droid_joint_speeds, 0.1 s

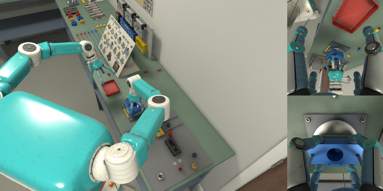R joints 74 22 -86 60 84 -70 -131, 526 -98 56, 0 1 -100, -100 -9 0, 66, tips 0 -41 123, 41 0 123, 0 39 122, -39 0 122. L joints 81 37 -87 58 -57 65 61, 567 137 168, -8 -44 -90, 81 49 -32, 126, tips 0 73 123, 73 0 123, 0 -73 123, -73 0 123. Torso joints 579. Base. Camera -145 -409 1057, 59 22 -77, 39 -92 3

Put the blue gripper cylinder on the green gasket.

[0.00, 0.01, 0.00, 0.02, 0.00, 0.00, 0.01, 0.45, 0.000, -0.016, 0.000, 0.017, 0.000, 0.001, 0.000, 0.016, 0.002, -0.016, 0.000, 0.001, 0.00, 0.01, 0.00, 0.03, 0.00, -0.01, 0.01, 0.00, 0.000, 0.000, 0.000, 0.000, 0.000, 0.000, 0.000, 0.000, 0.000, 0.000, 0.000, 0.000, 0.000, 0.000, 0.000, 0.00]
